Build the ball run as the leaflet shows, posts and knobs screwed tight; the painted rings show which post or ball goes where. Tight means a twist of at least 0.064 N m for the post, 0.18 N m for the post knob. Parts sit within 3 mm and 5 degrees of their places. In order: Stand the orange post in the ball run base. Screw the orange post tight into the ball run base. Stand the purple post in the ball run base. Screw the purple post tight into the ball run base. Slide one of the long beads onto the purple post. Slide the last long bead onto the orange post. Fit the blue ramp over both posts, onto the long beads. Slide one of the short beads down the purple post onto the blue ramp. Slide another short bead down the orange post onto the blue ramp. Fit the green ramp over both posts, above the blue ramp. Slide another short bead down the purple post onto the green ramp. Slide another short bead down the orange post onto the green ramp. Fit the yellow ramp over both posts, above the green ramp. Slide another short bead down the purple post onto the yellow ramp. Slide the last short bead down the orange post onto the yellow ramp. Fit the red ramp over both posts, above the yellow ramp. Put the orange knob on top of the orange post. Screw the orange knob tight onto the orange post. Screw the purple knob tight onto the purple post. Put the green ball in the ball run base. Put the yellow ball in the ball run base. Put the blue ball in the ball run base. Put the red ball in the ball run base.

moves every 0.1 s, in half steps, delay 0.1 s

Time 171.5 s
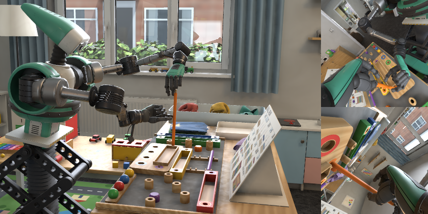C511 R513596683599497484516499599020t515522624i515571625m507543574r490540566l478539559e458561592 L515568682500600500538500593000t506462624i527444625m507455570r490458562l478459556e464544751

Lt505508500i493494500
Lt509506499i490495500
Lt508501499i492498500
Lt505496499i496504499
Lt502489498i500511498
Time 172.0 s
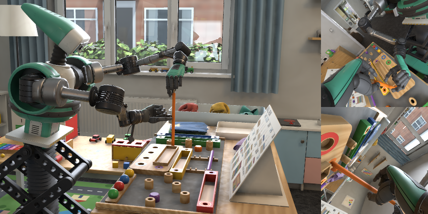C511 R514596683599497484516499599020t515522624i515571625m507543574r490540566l478539559e458561592 L515568682500600500538500593006t516468624i516439624m507455570r490458562l478459556e464544751

Lt501485497i502515497
Lt498488497i502512497
hold
Lt497492497i501507497
Li502507497
Lt497491497
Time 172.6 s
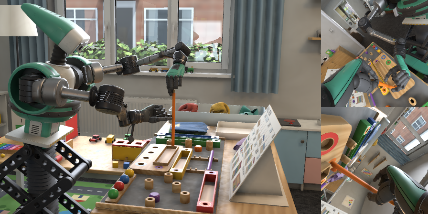C511 R513596683599497484515499599020t515522624i515571625m507543574r490540566l478539559e458561592 L515568682500600500538500593000t516460623i518449623m507455570r490458562l478459556e464544751

Lt497490498i502507497
hold
Lt497490498i501508497
Lt497490497
Lt498494498i501505498
Lt494499499i503500499
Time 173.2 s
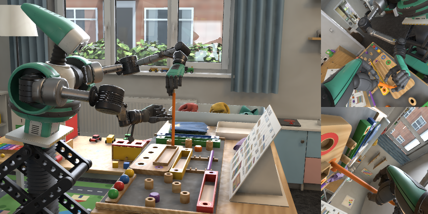C511 R513596683599497484515499599020t515522624i515571625m507543574r490540566l478539559e458561592 L515568682500600500538500593000t515459624i522449624m507455570r490458562l478459556e464544751

Lt488504500i505495501
Lt488505500i505494501
Lt494507500i501493502
Lt502507500i496493501
Lt507506499i491494500
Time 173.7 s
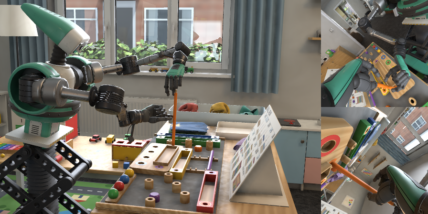C511 R513596683599497484516499599020t515522624i515571625m507543574r490540566l478539559e458561592 L515568682500600500538500593002t507465625i526442625m507455570r490458562l478459556e464544751

Lt507503499i491496499
Lt500499500i500500501m500500501
Lt502500501i497499501m499501504r500500502l500500501
Lt502500500
R502504501t500503500i500498500 Lt503502500i497498500r500500502l500500501
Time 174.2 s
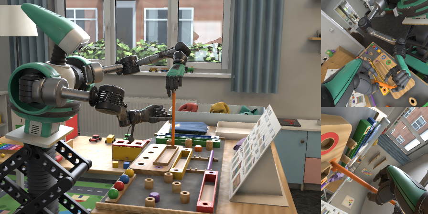C511 R514596683599497484516499599020t515522624i515571625m507543574r490540566l478539559e458561592 L515568682500600500538500593008t513469625i518437626m506456573r490459563l478459557e464544751

R490502500t500504500m500500499 Lt501508500i498492500m500501501r500501502l501502502
R477500498t501509498i501493499m500500498r500501498l501500498 Lr500501502l501502502
R463498492502502504500t500501500i500499500m499500500r500501500l501500500
R456494485507506508500t500498500r500500501
R472494477514510515500l500500501 L504504501
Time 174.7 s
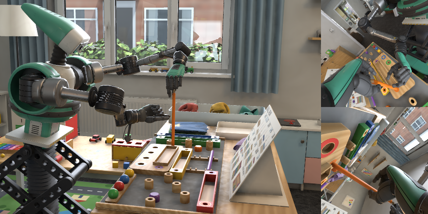C511 R507596681599499484516498599013t515527624i515568625m506543573r490541565l479539559e457561589 L515568682500600500538500593018t515477625i515430626m506457574r490460566l479461559e464544751

R494494471517514520500e492500464 L507504500500498500500
R504496468520516523500e492498464 L509504502
R506496469520516523500 L509504502500498500500
R506494469520514523500 L509504502500498500500
R507492468520514523500 L510504500499496502500
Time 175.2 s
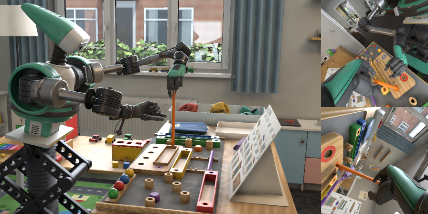C511 R505594673594521474530486594016t515525624i515569625m506543574r490540566l479539560e455562582 L516568682500600500536500593019t515477625i515429626m506457574r490460566l479461559e465544751

R505494466520516523500 L512504501499496502500
R505496466520516523500 L513504500500494500500
R507496468522516521500 L510504500500490500500
R507496468522516521500e484498461 L507504500500484500500
R507496468520514523500 L503504502500476500500
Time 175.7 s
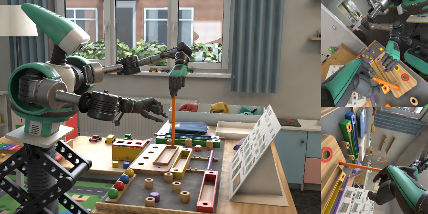C511 R505593664585543468544476586017t515525624i515569625m506543574r490540566l479539560e453564576 L518568681500600500531500595019t515477625i515429626m506457574r490460566l479461559e465544750

R508494466520514523500 L503502502500468500500e482488524
R506494465520516523500 L503502502500464500500
R506494465520516523500 L503500502500464500500
R506496465520514523500 L502502504499462502500
R509496464520514523500 L503502502498462499500
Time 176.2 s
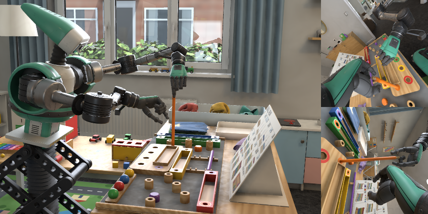C511 R506592653567567469562471573017t515525624i515569625m506543574r490540566l479539560e448564567 L518568681500600501501499600019t515477625i515429626m506457574r490460566l479461559e459543758

R518500469520518523500 L503502502498462499500
R531506476520520520500 L503502502500462500500
R542512481520522517500 L505504504500462500500
R546514485518524516500e498504496 L504504501500464500500e486484512
R548516486518524516500e502502501 L504502501500462500500
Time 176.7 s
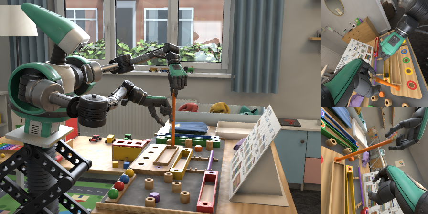C511 R510593647550582473577472557017t515524624i515569625m506543574r490540566l479539560e447565565 L518568682500600500469500595019t515477625i515429626m506457574r490460566l479461559e455543762

R551516485519524514500e499506502 L503502502500462500500
R549516484519524514500 L503504502500462500500
R549514484519524514500 L503502502500464500500
R548518486518524516500 L503504502500464500500
R551516485519524514500 L503502502500466500500
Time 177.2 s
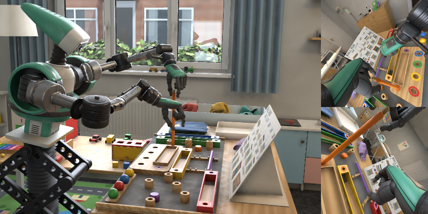C511 R523597642530593480592477531017t515524624i515569625m506543574r490540566l479539560e449568570 L518568682500600500436500577019t515477625i515429626m506457574r490460566l479461559e452540765

R551516485518524513500 L503502502500470500500
R549518484518524513500 L503504502500472500500
R548518483519524514500 L503504502500474500500
R549518481518524516500 L503504502500476500500
R550518483518524516500e506496512 L503502502500480500500
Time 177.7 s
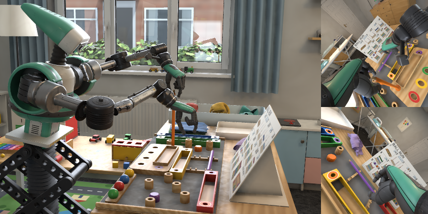C511 R533601638515598490599486509017t515524624i515569625m506543574r490540566l479539560e451569575 L518568682500600500419500559019t515477625i515429626m506457574r490460566l479461559e451539765

R552522487518524513500 L502502501500482500500
R557542497511522508500 L502502501499484502500
R561562508504518508500 L503502502500486500500
R562574514501514506500 L505504504500490500500
R559570511500512503500 L505504504500492500500
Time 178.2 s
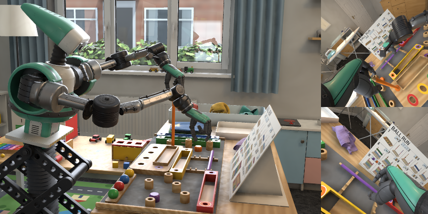C511 R548612636502600501599499486017t515524624i515569625m506543574r490540566l479539560e456570592 L518568682500600500410500544019t515477625i515429626m506457574r490460566l479461559e451538765

R546554509499510502500
R531532506 L502502501500498500500
R518516503498502499500 L502502501500498500500
hold
hold
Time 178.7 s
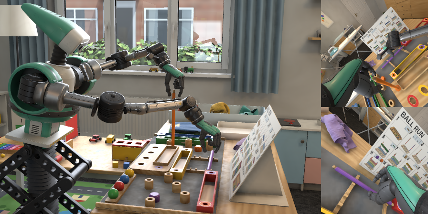C511 R555621637500600501598500480017t515524624i515569625m506543574r490540566l479539560e457570603 L518568682500600500409500541019t515477625i515429626m506457574r490460566l479461559e452538765

hold
hold
hold
R509504504
hold
hold
